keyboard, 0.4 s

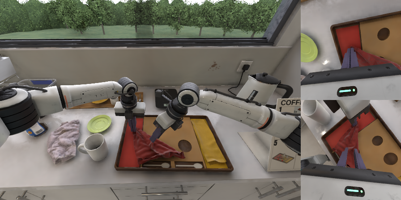R 22 456 302, -37 93 3, 66 24 71, 24. L -88 502 383, 1 100 1, 100 -1 -5, 2. Base. Head -3 39. Camera 532, 0 63 78, 100 0 0

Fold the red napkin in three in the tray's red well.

R> a2 f10 w2 k2 e12 l1 x2 L> x2
